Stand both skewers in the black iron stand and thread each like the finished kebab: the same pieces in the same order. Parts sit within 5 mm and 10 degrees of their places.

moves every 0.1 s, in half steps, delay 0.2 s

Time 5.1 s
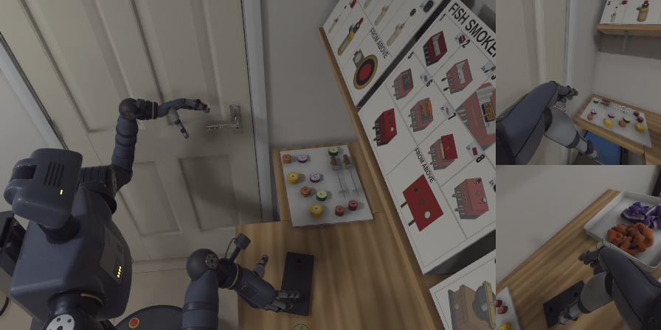C545 R499715367547564560559528424096t515488623i521606624m504606625r487607622l472604602e455693280 L435701507572563470440533427096t515512623i521394624m504394625r487393622l472396602e352753499

hold
Lm500502500
Li498500500m500519499r500511501l500502501
Li496500500m500544485r500542494l502524507
Li495500500m501555462r502563467l506554496
Lm502541456r503551448l507561468
Li498500500m502518469l505539455
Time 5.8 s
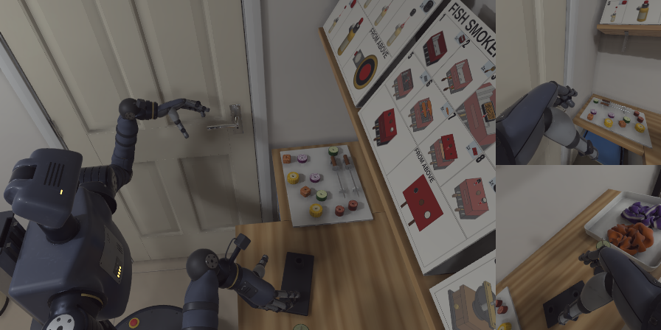C545 R500715367547564560559528424096t515488623i521606624m504606625r487607622l472604602e455693280 L435701507572563470440533427076t515512623i517395624m505447600r488449603l476437606e352753499

Lm501504487l501511465
Lm500501494l500499484
Lm500500495r500500495l500499493
R500494500 L500494500
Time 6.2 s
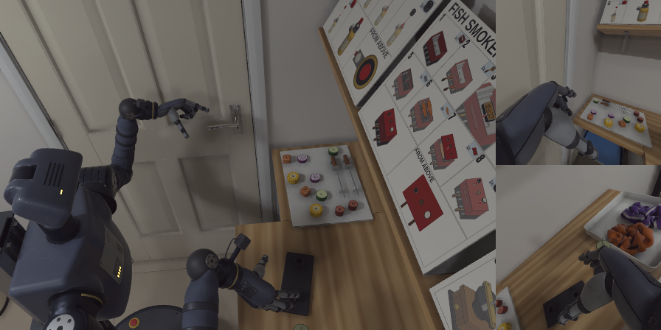C545 R500715367547564560559528424096t515488623i521606624m504606625r487607622l472604602e455693280 L435701507572563470440533427072t515512623i516395624m506456577r490460570l478461562e352753499

R500482500e500482500 L500482500e500482500
R500466500e500466500 L500466500e500466498
R500454500e500456500 L498454500e500456500
R498448500e500452500 L498448498e502450508
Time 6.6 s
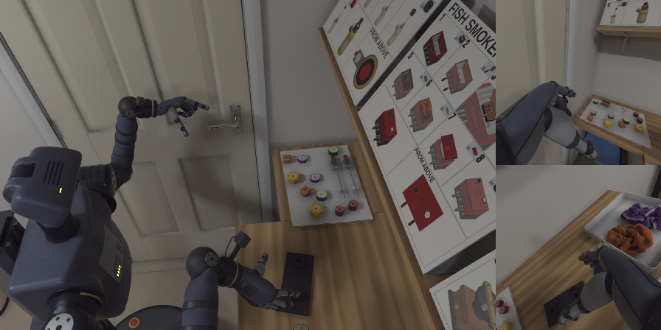C545 R500711367547564560559528424096t515488623i521606624m504606625r487607622l472604602e455689280 L435697507572563470440533427072t515512623i516395624m506456574r490460566l478461559e352749499

R500452500e500456500 L500452500e502454506
R500460500e500462500 L500460500e500460500
R500462500e500462500 L500462500e500462498
R500460500e500460500 L500460500e500460500
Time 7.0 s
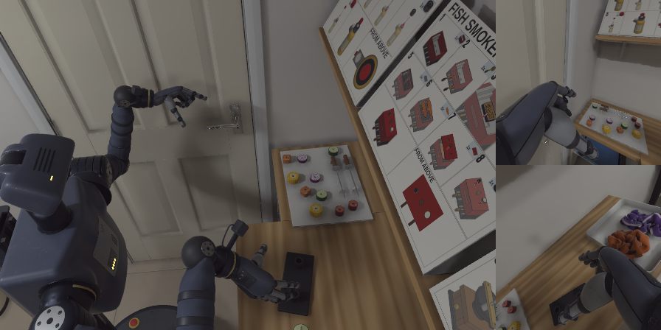C545 R500701367547564560559528424096t515488623i521606624m504606625r487607622l472604602e455680280 L435687507572563470440533427072t515512623i516395624m506456574r490460566l478461559e352739500

R500466500e500462498 L500466500e498466496
R500482500e500474498 L500482500e497480490
hold
hold
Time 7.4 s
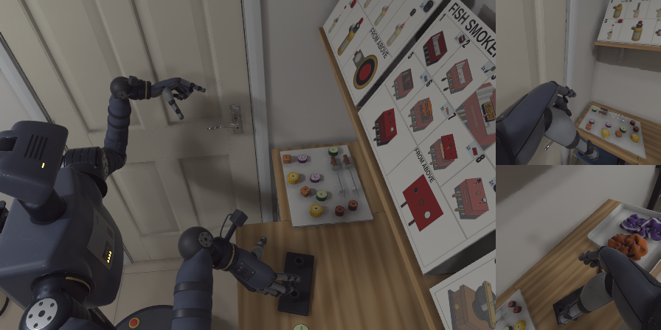C545 R500694367547564561559528424096t515488623i521606624m504606625r487607622l472604602e455672280 L435680507572563470440533427072t515512623i516395624m506456574r490460566l478461559e352732499

hold
hold
hold
B505500500
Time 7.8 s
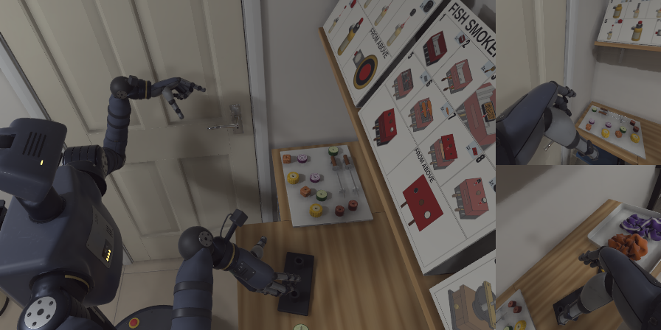C545 R500694367547564560559528424096t515488623i521606624m504606625r487607622l472604602e455672280 L435680507572563470440533427072t515512623i516395624m506456574r490460566l478461559e352732499

B518500500
B533500500
B543500500
B543500500
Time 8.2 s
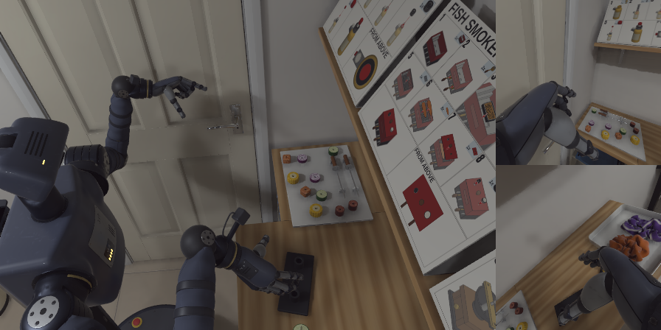C545 R505693368548564561559528424096t515488623i521606624m504606625r487607622l472604602e462672282 L440680508572563470441534427072t515512623i516395624m506456574r490460566l478461559e359732500

R504502500 B535500500
B520500500
B506500496
B499500484
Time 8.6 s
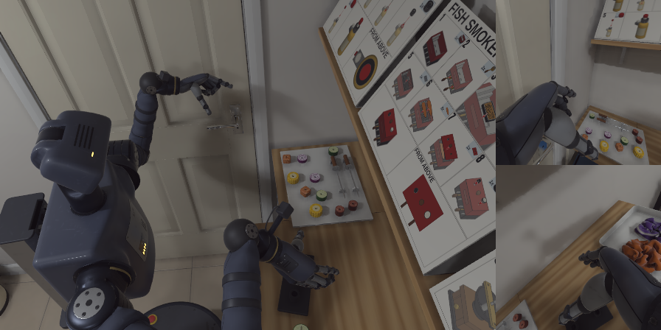C545 R523695371547565560559529424096t515488623i521606624m504606625r487607622l472604602e477672284 L458681511571564470440533427072t515512623i516395624m506456574r490460566l478461559e374732503

L492496498 B498500468
R504502496 L506500496 B500500454
B500500443
R504502496 L506500496 B500500434
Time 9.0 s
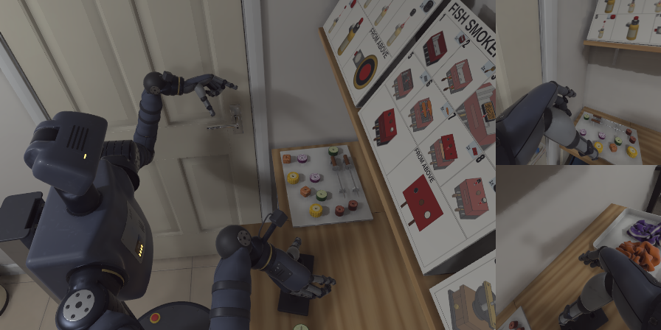C545 R519694356553564555550528418096t515488623i521606624m504606625r487607622l472604602e468672276 L470680502568563463433533434072t515512623i516395624m506456574r490460566l478461559e384732503

B500500430
R492496498 B500500430
B500500434
L502500500 B500500442
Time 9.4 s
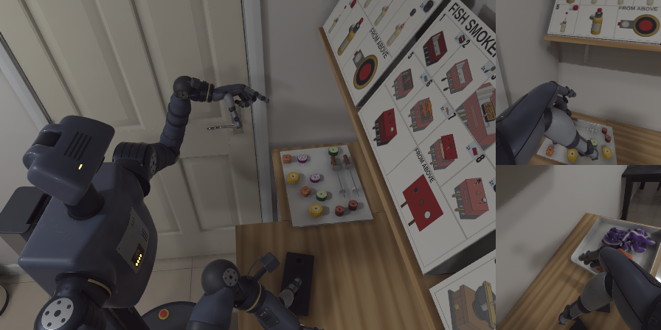C545 R511694331563564544534528410096t515488623i521606624m504606625r487607622l472604602e444672261 L490680483560563451422533447072t515512623i516395624m506456574r490460566l478461559e409732500

B500500452
B500500465
R500498504 L498500504 B500500480
L498500504
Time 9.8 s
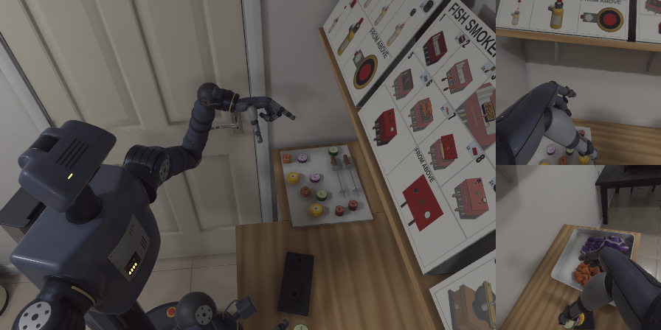C545 R502694311569564534520528406096t515488623i521606624m504606625r487607622l472604602e424672253 L505680465551563442414533460072t515512623i516395624m506456574r490460566l478461559e426731495

R502500504
L500500504
hold
hold
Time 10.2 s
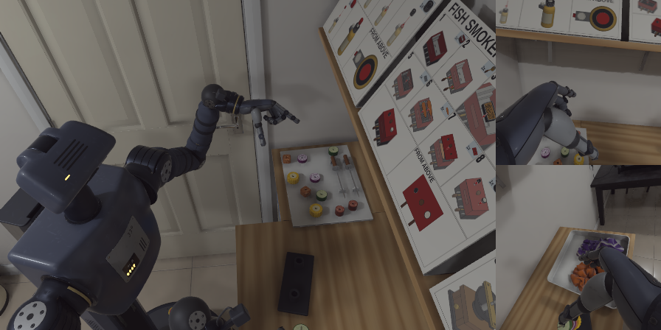C545 R502694311569564534520528406096t515488623i521606624m504606625r487607622l472604602e423672252 L505680465551563442414533461072t515512623i516395624m506456574r490460566l478461559e427732494

hold
hold
hold
hold
L506506500502500502500
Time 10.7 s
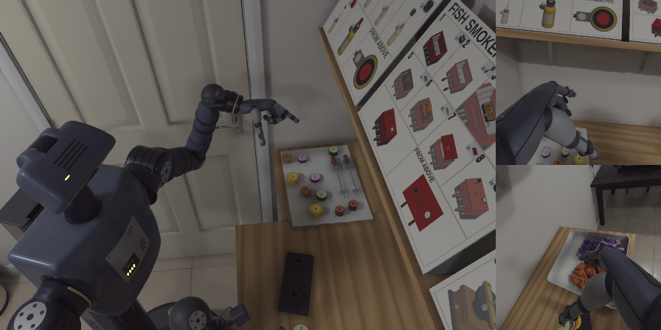C545 R502694311569564534520528406096t515488623i521606624m504606625r487607622l472604602e423672252 L505680465551563442414533460072t515512623i516395624m506456574r490460566l478461559e427732495

L516518501508498506500
L526534501513494513500e508494504
L536548502517492517500e512494503
L542560504523492521500e512490507
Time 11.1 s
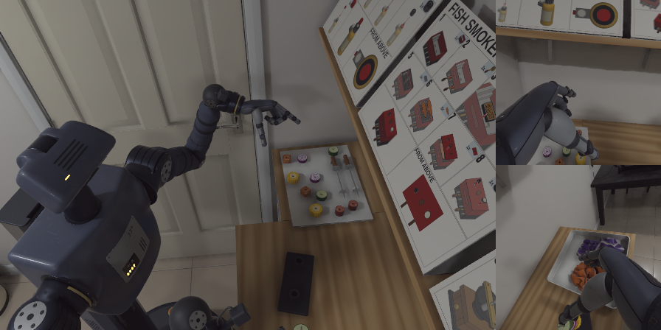C545 R502694311569564534520528406096t515488623i521606624m504606625r487607622l472604602e424672252 L507683465550567445414532461072t515512623i516395624m506456574r490460566l478461559e428731495

L544574506529490524500e512486509
L543584510535488526500e511484511
L539590512540488528500e513482511
L533596518544490529500e513480511
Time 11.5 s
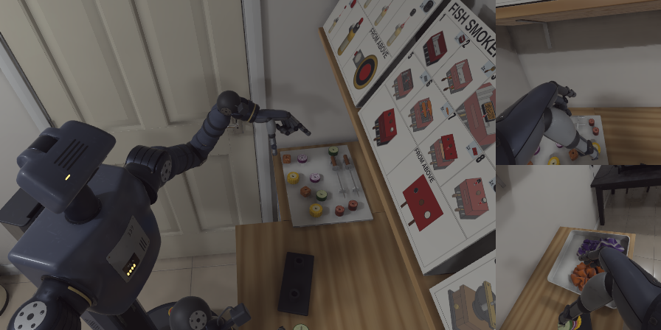C545 R502694311569564534520528406096t515488623i521606624m504606625r487607622l472604602e423672252 L517701468538586466411524460072t515512623i515395624m506456574r490460566l478461559e430728497

L525596521548490529500e511480511
L517592525551490527500e512480509
L508582529551492523500e512482507
L500572530549492523500e510484509
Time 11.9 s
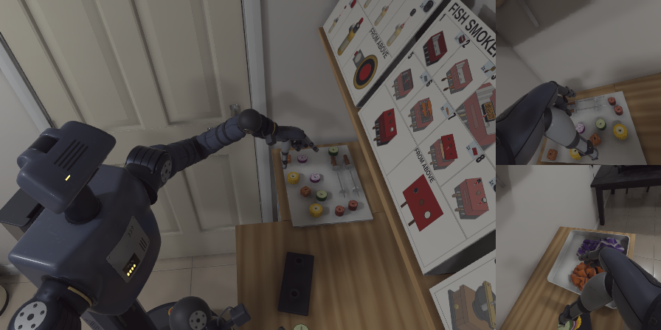C545 R502694311569564534520528406096t515488623i521606624m504606625r487607622l472604602e423672252 L522720473522598497410519460072t515512623i515395624m506456574r490460566l478461559e433723499

L496560530547494519500e510484509
L494548528541496514500e506484508
L493540524535498512500e504488506
L493528520528500510500e504490504
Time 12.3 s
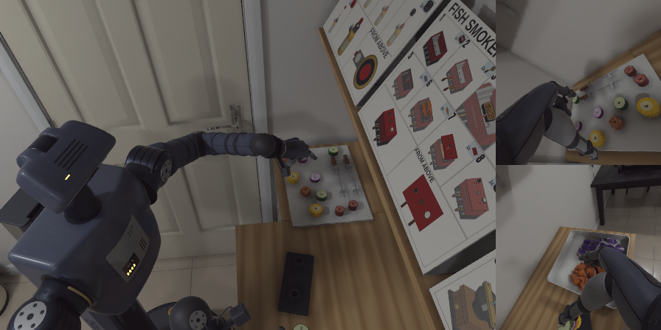C545 R502694311569564534520528406096t515488623i521606624m504606625r487607622l472604602e423672252 L521735481506594533409519463072t515512623i515395624m506456574r490460566l478461559e435720501

L495518512520500507500
L498508506
hold
L498500500500500500500
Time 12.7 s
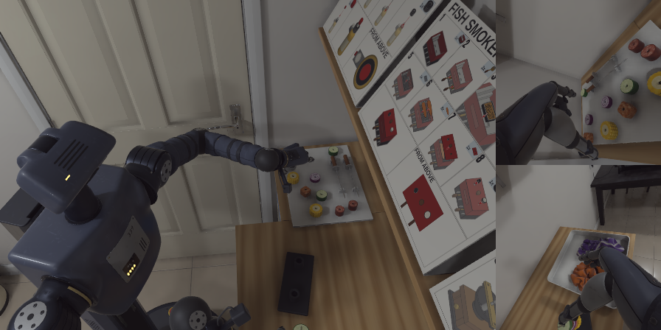C545 R502694311569564534520528406096t515488623i521606624m504606625r487607622l472604602e423672252 L520740485500587550408519465072t515512623i515395624m506456574r490460566l478461559e435719502

hold
hold
L513508511
L531518522
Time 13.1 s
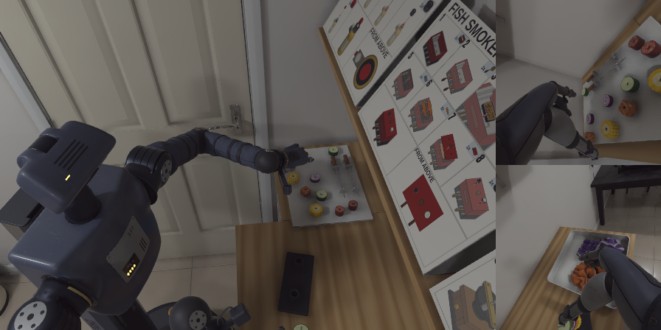C545 R502694311569564534520528406096t515488623i521606624m504606625r487607622l472604602e423672252 L520740485500587550408519465072t515512623i515395624m506456574r490460566l478461559e435719502

L550522533502502502500
L566522544506506502500t500496501i500504501
L574522546510514505500t500488501i500511501
L576524546514520507500i500511501
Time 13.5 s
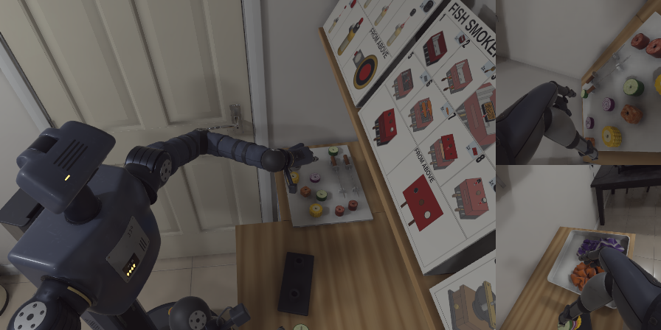C545 R502694311569564534520528406096t515488623i521606624m504606625r487607622l472604602e423672252 L528744491499586551408518467072t515512623i515395624m506456574r490460566l478461559e439719500

L574524544516522509500t500487500i500514500
L572526542516524509500t500488500i500513500
L572528538514522507500t500486500i500513500
L566530536512518505500t500486500i500513500
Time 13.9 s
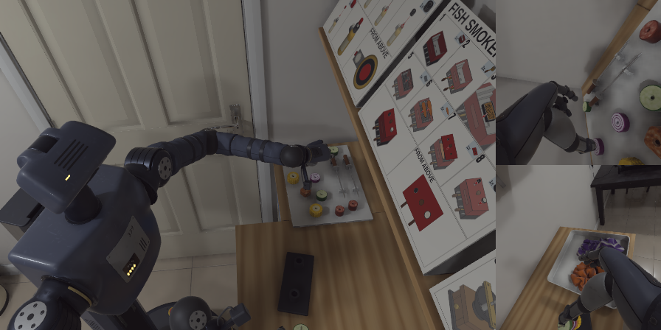C545 R502694311569564534520528406096t515488623i521606624m504606625r487607622l472604602e423672252 L544749501501580559403515481049t515497624i516411625m506456574r490460566l478461559e446718498

L552524529508510502500t500488500i500512500
L535518522t500490500i500505500
L517508511t500499500i500504500
Lt500498500
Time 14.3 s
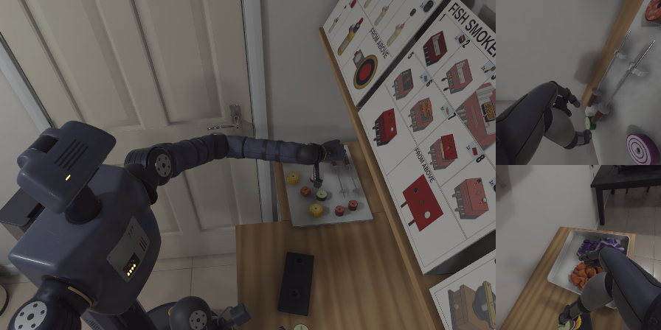C545 R502694311569564534520528406096t515488623i521606624m504606625r487607622l472604602e424672252 L557755508504576565401511492025t515481624i516426625m506456574r490460566l478461559e453720493

Li500503500
Lt501486497i501513497m500500498r500499498l501500499
L500504500t500496499i500504499m500501500r500500499l501500500
L498516504500502500500t501488497i501511497m500500498r500499498l500500498
